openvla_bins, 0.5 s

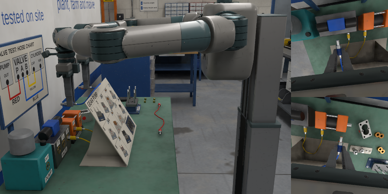R -284 -53 1474, 1 96 29, 6 -29 95, 15. L -299 22 1216, 3 96 29, 5 -29 96, 15. Base. Camera 607, -2 -96 -29

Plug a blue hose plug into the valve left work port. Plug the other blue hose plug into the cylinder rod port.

129 177 143 128 128 128 0 128 178 142 128 128 128 0 128 128 128
